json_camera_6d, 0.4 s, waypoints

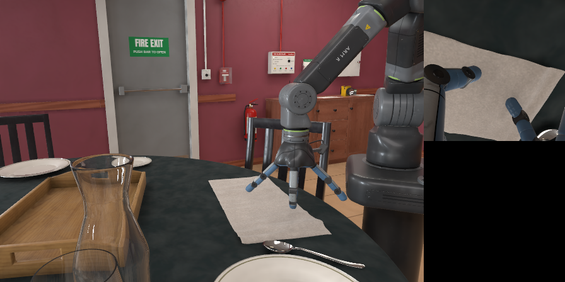R 208 144 752, 2 98 20, -31 20 -93, 51, tips 0 -33 146, 114 0 129, 0 33 147, -115 0 129. Camera 347, -2 -98 -21
{"arm": {"position": [0.208, 0.144, 0.752], "rotation": [0.951, 0.040, -0.307, -0.309, 0.201, -0.930], "gripper": 0.051, "thumb": [0.000, -0.033, 0.146], "index": [0.114, 0.000, 0.129], "middle": [0.000, 0.033, 0.147], "ring": [-0.115, 0.000, 0.129]}}

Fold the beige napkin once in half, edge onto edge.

{"arm": {"position": [0.295, 0.173, 0.659], "rotation": [0.832, 0.090, -0.547, -0.554, 0.177, -0.813], "gripper": 0.050, "thumb": [0.000, -0.033, 0.146], "index": [0.114, 0.000, 0.129], "middle": [0.000, 0.034, 0.147], "ring": [-0.115, 0.000, 0.129]}}
